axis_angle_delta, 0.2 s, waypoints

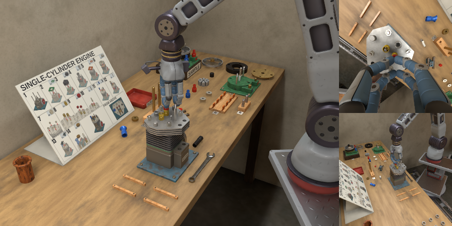R 696 -211 217, 0 0 -100, 20 -98 1, 0, tips 18 -8 146, 18 4 145, -18 7 147, -18 -4 147. Base. Camera 755 753 761, -5 -85 -52, -100 6 0

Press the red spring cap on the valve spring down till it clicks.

position: 0.0 0.0 -1.4; rotation: -0.07 0.99 -0.10 1.3; thumb: 0.1 0.7 -0.2; index: 0.0 -0.9 -0.3; middle: 0.0 -0.9 -0.4; ring: 0.0 0.9 -0.4
base: 0.0 0.0 0.0
